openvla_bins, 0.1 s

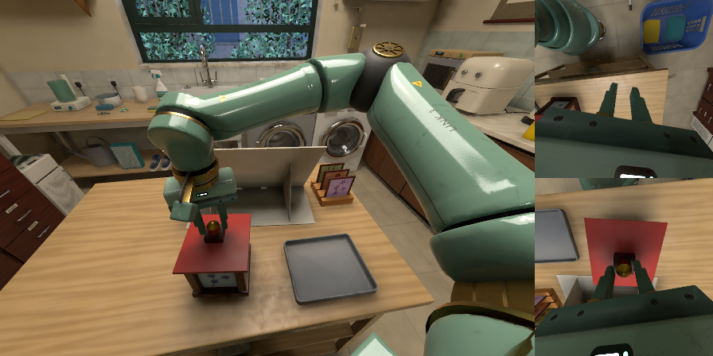R -111 96 385, 0 79 61, -95 19 -24, 34. L -424 194 120, 0 78 63, -98 -12 16, 24. Base. Head -31 38. Camera 502, 0 -79 -62

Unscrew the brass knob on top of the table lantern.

128 129 128 127 161 154 78 128 128 128 128 128 128 55 128 128 128 128 128
